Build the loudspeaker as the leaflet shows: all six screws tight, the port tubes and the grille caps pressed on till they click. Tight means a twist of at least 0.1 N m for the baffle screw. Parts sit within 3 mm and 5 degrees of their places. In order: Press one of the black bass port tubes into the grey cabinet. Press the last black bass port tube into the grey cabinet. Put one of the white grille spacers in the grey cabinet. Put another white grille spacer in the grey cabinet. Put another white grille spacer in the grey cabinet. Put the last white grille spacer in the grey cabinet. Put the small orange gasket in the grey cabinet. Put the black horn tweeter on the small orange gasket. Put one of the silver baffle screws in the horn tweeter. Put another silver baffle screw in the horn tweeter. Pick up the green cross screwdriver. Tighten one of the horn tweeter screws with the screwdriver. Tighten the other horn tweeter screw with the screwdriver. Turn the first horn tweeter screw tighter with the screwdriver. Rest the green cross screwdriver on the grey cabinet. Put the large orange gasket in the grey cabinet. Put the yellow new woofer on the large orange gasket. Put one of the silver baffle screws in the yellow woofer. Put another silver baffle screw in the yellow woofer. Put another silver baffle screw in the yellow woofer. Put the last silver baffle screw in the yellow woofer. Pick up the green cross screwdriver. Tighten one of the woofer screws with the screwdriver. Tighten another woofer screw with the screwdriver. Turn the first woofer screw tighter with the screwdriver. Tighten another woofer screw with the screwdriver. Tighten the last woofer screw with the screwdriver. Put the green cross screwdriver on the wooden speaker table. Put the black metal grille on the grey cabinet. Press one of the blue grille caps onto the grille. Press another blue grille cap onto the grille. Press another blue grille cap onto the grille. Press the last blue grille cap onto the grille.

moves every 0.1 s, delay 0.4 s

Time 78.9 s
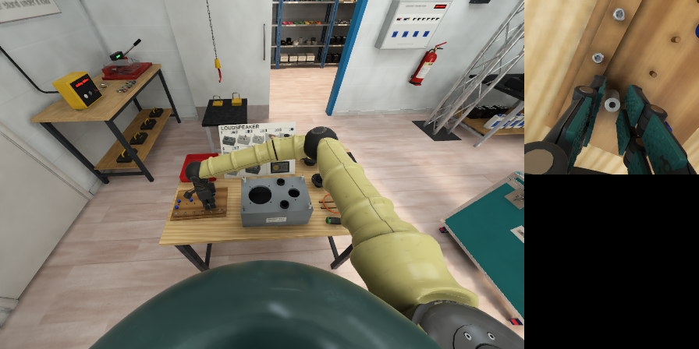C548 R436686370500600500471500596024e552594371 E495548

R500500500
hold
hold
hold
R499499500
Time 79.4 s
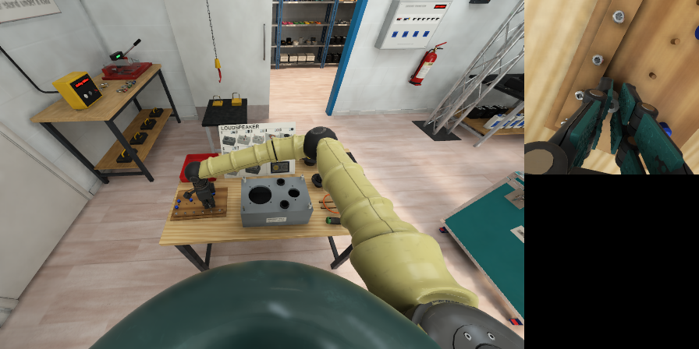C548 R436686370500600500471500596010e551594371 E495548

R499498500
R500494499
R501487499
R506480497e509489502
R515475493e518488502
R525470488e527482502
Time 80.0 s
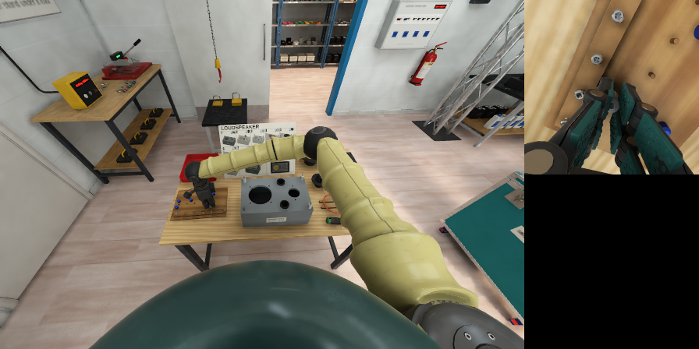C548 R436686370500600500471500596009e551593371 E495548

R532467484e533479501
R535466482e538477500
R537466482e537477498
R537465482e537477497
R536464482
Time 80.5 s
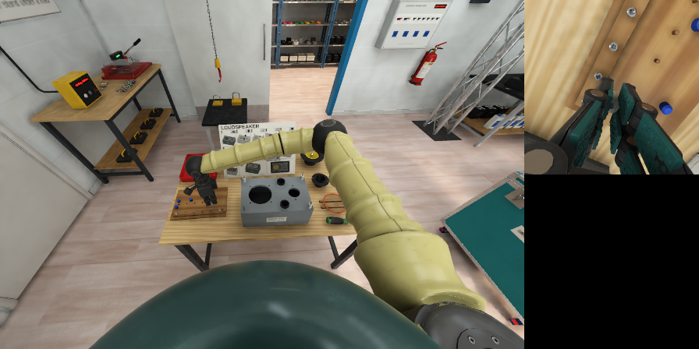C548 R442674367500600500471500596009e559586372 E495548

R537466481e537480493
R537464482e538479491
R536469482e536482491
R533475483e532484490
R527483487e526488491
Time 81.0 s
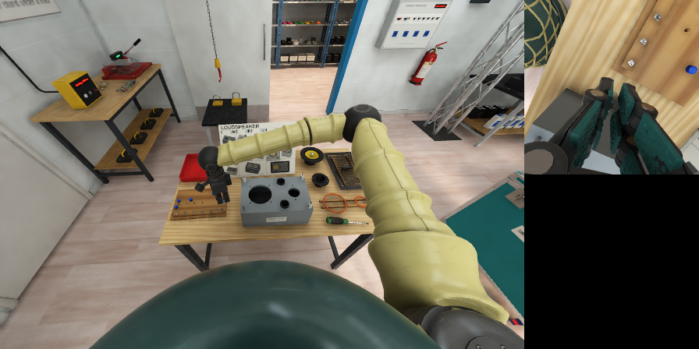C548 R462656358499600500471499596009e579573371 E495548

R520496489e521499494
R513500494
hold
hold
hold
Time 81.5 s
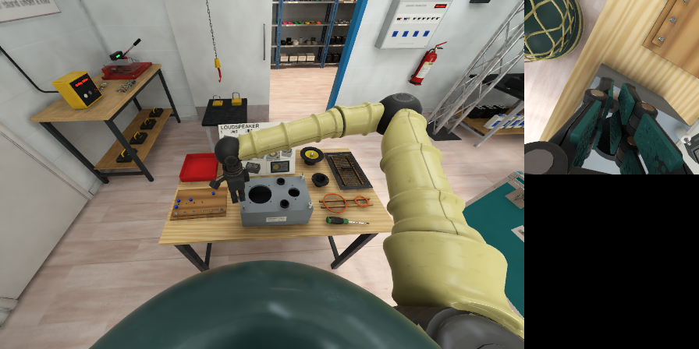C548 R480641349500600500471499596009e598564366 E495548

hold
R500500499
R499500499
hold
R499500499
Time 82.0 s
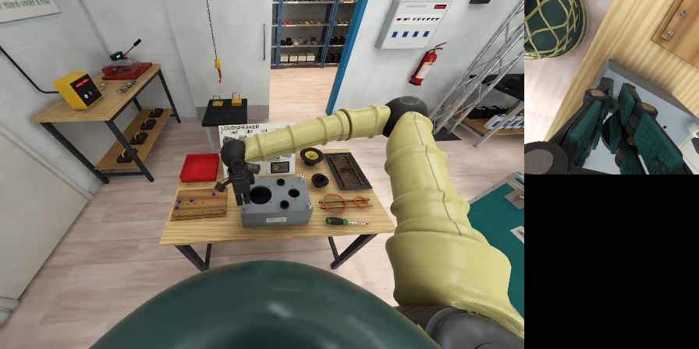C548 R483643347500600500471500596009e601566365 E495548

hold
hold
hold
R499504500
R499508500
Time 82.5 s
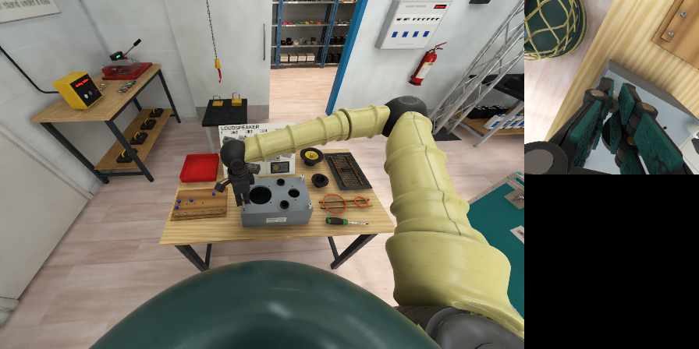C548 R483643347500600500471500596009e600566365 E495548

R500509500
R500508500
R500506499e500506500
R500505499e500506500
R500504500
R500503500
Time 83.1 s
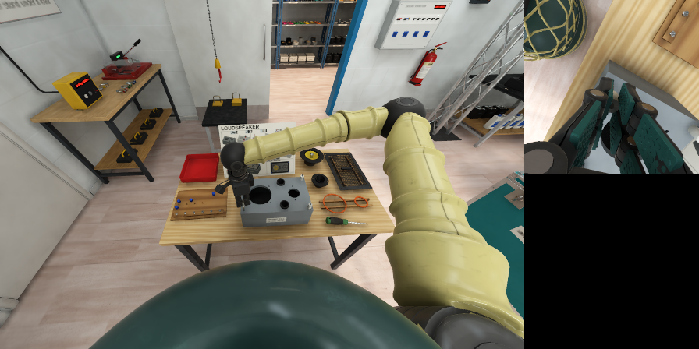C548 R483645347500600500471500596009e600567365 E495548

hold
hold
R500500500
hold
hold
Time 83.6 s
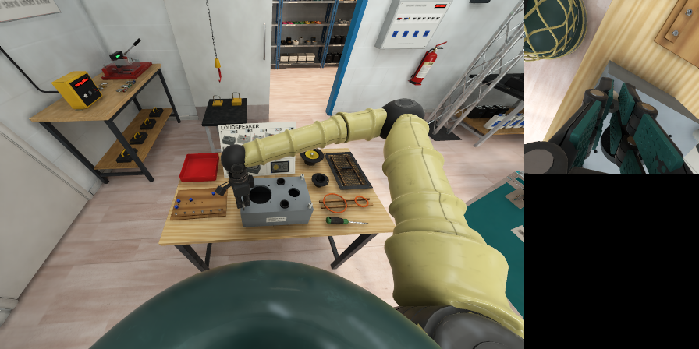C548 R483647347500600500471500596009e600568365 E495548

hold
hold
R499500501
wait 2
R500499500
hold
R500503500
R500510500
R500515500e499510501
R500516500e500512500
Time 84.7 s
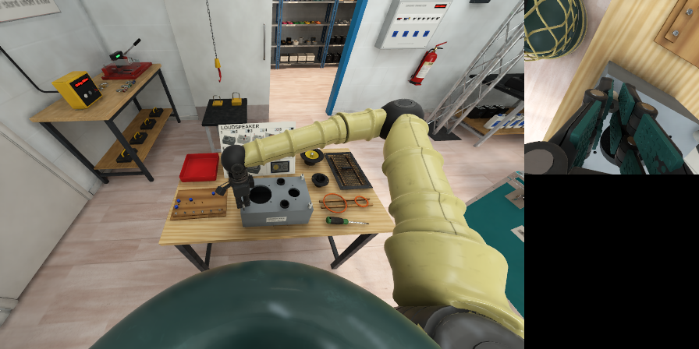C548 R483647347500600500471500596009e600568365 E495548

R500514500e500509501
R500509500e500506500
R500503500
hold
hold
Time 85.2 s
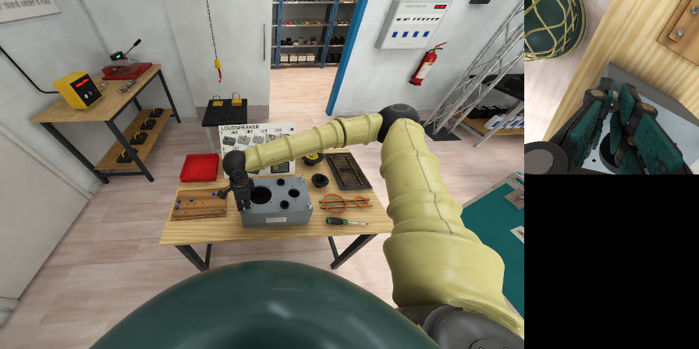C548 R483653347500600500471501596009e599571366 E495548

R500501500
hold
R500500500500500500540
R500499500500500500540
R500499500500500500540
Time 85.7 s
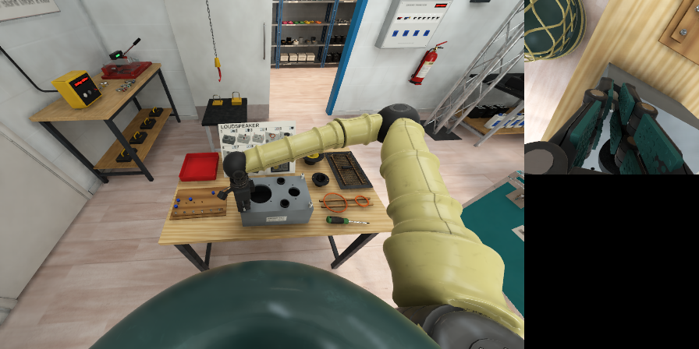C548 R483654347500600500471500596009e599572365 E495548

R499499500500500500540
R499500500500500500526
hold
hold
hold
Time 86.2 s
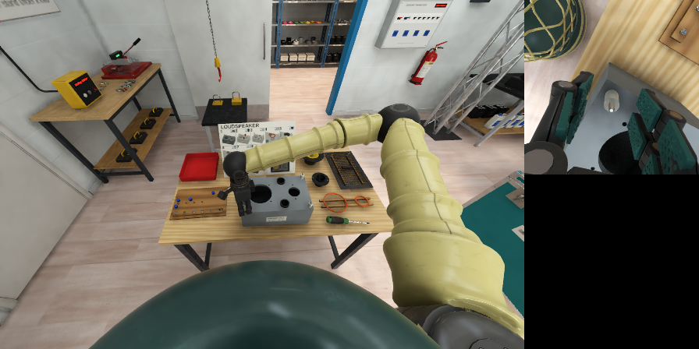C548 R483654347500600500471500596056e599571366 E495548

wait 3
R500499500
R505497500
R512494502
R524493505500501500500e525495490
R536493507500502500500e539497483
R546493509500502500500e550497477
